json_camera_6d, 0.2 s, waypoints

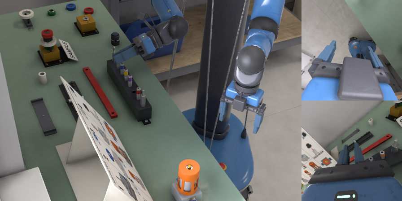R -109 -140 1661, -89 46 -2, -18 -31 93, 19. L 258 61 1463, -2 76 65, -87 -33 35, 94. Base. Camera 1980, 2 -76 -65
{"right": {"position": [-0.109, -0.140, 1.661], "rotation": [-0.422, -0.833, -0.359, -0.180, -0.311, 0.933], "gripper": 0.019}, "left": {"position": [0.258, 0.061, 1.463], "rotation": [-0.487, 0.564, -0.668, -0.873, -0.334, 0.354], "gripper": 0.094}, "base": [0.000, 0.000, 0.000]}

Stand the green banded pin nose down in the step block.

{"right": {"position": [-0.146, -0.132, 1.653], "rotation": [-0.389, -0.892, 0.230, 0.339, 0.093, 0.936], "gripper": 0.019}, "left": {"position": [0.258, 0.061, 1.463], "rotation": [-0.487, 0.564, -0.668, -0.873, -0.334, 0.354], "gripper": 0.094}, "base": [0.000, 0.000, 0.001]}
